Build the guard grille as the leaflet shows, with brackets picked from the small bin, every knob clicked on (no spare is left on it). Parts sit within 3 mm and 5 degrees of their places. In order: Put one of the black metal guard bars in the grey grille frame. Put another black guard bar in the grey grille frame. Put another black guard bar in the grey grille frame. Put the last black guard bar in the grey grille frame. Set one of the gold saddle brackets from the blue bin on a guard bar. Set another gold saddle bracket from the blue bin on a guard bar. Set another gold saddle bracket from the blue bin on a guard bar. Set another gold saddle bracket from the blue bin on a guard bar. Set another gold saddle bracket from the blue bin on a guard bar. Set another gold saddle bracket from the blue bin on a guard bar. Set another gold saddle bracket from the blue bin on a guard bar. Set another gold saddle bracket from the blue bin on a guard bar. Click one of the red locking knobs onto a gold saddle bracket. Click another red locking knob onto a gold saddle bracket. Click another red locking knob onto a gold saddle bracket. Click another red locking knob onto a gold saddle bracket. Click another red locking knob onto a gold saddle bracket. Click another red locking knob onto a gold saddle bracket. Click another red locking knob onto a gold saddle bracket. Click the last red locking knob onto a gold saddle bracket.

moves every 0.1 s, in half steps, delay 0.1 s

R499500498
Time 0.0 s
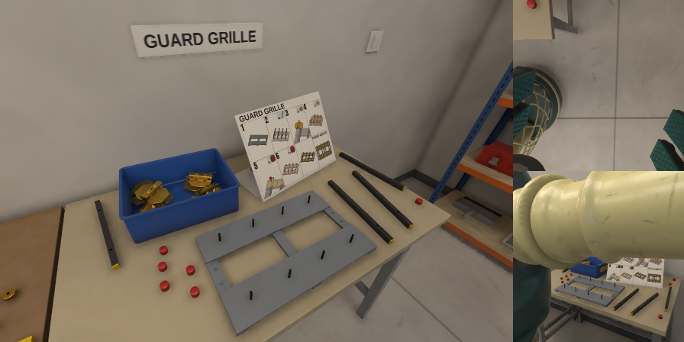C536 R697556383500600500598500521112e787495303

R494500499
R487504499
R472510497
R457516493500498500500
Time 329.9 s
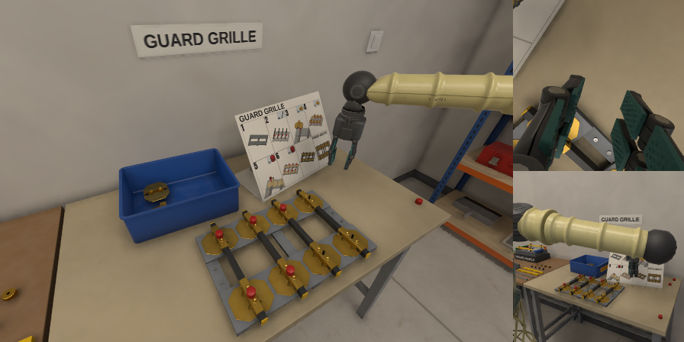C536 R573603413499600499591500458039e672531344

R575490556502470499500
R573490557503470498500
R563492564503472498500
R551492570502474499500
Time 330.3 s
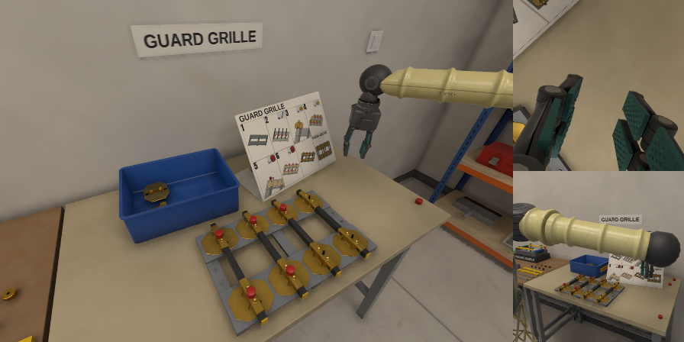C536 R590602427499600499598501479043e675531341

R534494578502478499500
R521496582502482499504
R509498587502484499500
R502498590503484498500
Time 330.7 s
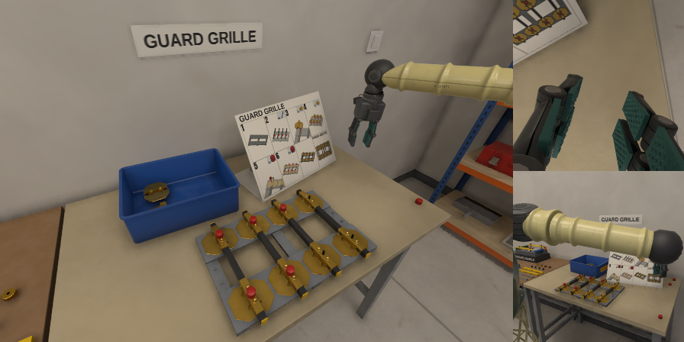C536 R598602446499600498600501495047e668528348

R499496587503484498497
R500496579503484498500
R497496564504488499500
R493498548503490501500
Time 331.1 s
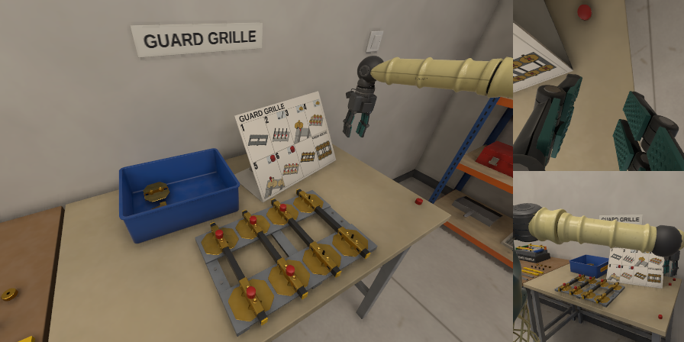C536 R600603468500600499600500507044e658525358

R492498527502492499500
R489496509
R486498490500498500500
hold
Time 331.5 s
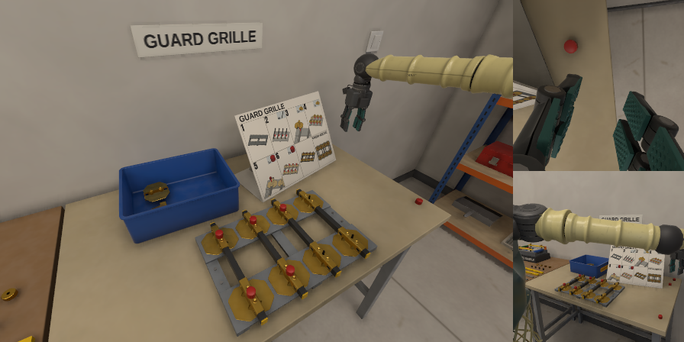C536 R605604478501600500600499507044e655524359

hold
hold
R454462470507488500500
hold
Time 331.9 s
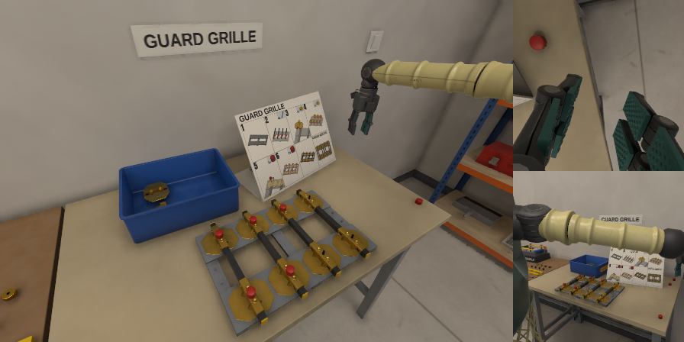C536 R613609477502600497600498500044e660526356

hold
R366444478
R361444481510474508500
R364442482
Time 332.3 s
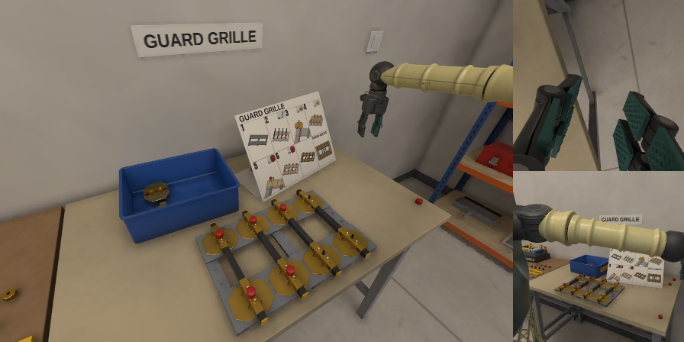C536 R620610476505600496600495496044e661526354

R369440479
R371438475
R371434468511476509500
R373430456509478511500
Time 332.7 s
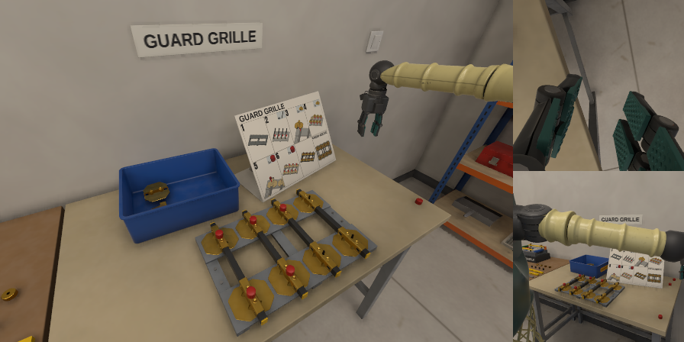C536 R621607475506600498600494495044e663526353

R377430444508478512500
R381432435506478513500
R383440424504480514500
R390448417502480513500
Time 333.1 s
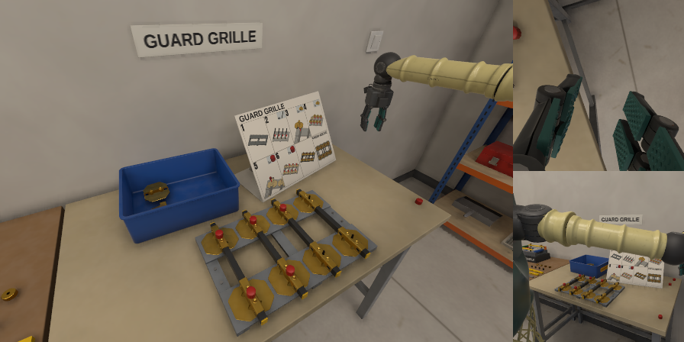C536 R620598471504600503600496493044e669528348

R403458415499482510500
R414466413498482508500
R421472413497484507500
R428472416499486506500
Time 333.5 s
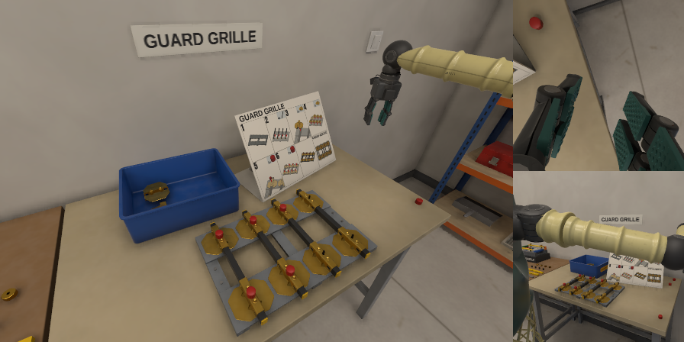C536 R618590462500600505600500491044e676529341

R432472415499486506500
R438476414499488506500
R441478417498490504500
R444482419499492503500
